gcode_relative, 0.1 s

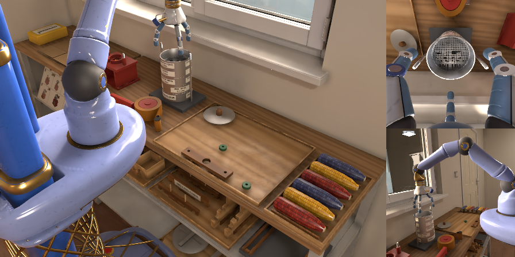R 582 192 988, 0 0 -100, 49 87 0, 137, tips 0 -77 147, 66 38 147, -66 38 147. Base. Camera -382 -800 1591, 59 55 -59, 68 -74 -2

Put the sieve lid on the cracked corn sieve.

G91 G1 X-0.1 Y-12.7 Z6.6 A0.0 B0.0 C0.0 S115.6
M100 (thumb) 0.0 1.5 -0.7
M100 (index) -1.0 -0.5 0.1
M100 (middle) 2.1 -1.7 0.1
